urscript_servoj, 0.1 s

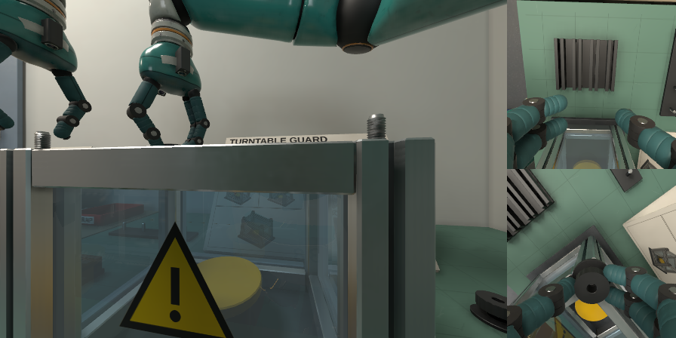R joints 129 38 -76 82 -70 97 -45, 484 16 212, 1 0 -100, 49 -87 1, 23, tips 0 -22 145, 12 19 146, -12 18 146. L joints 131 69 -84 94 -65 98 25, 497 194 236, -1 0 -100, 88 -48 -1, 43, tips 0 31 145, 12 -30 146, -12 -30 146. Torso joints 419. Base. Head -17 0. Camera 187 -27 173, 96 -30 0, -30 -96 0
servoj([2.2589, 0.6668, -1.3224, 1.4330, -1.2251, 1.6951, -0.7931]) # right
rq_move(208) # right
set_thumb([0.000, -0.022, 0.145]) # right
set_index([0.012, 0.019, 0.146]) # right
set_middle([-0.012, 0.018, 0.146]) # right
servoj([2.2906, 1.2079, -1.4727, 1.6366, -1.1332, 1.7095, 0.4442]) # left
rq_move(167) # left
set_thumb([0.000, 0.031, 0.145]) # left
set_index([0.012, -0.030, 0.146]) # left
set_middle([-0.012, -0.030, 0.146]) # left
set_torso([0.419])
set_base([0.000, 0.000, 0.0000])
set_head([-0.2998, 0.0001])

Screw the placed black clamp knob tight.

servoj([2.2764, 0.6688, -1.3565, 1.4255, -1.2029, 1.6765, -0.4317]) # right
rq_move(238) # right
set_thumb([0.000, -0.010, 0.141]) # right
set_index([0.012, 0.012, 0.144]) # right
set_middle([-0.012, 0.011, 0.144]) # right
servoj([2.2877, 1.2068, -1.4735, 1.6361, -1.1339, 1.7068, 0.4436]) # left
set_index([0.012, -0.029, 0.146]) # left
set_middle([-0.012, -0.029, 0.146]) # left
set_torso([0.420])
set_base([0.000, 0.000, -0.0002])
set_head([-0.2970, -0.0003])
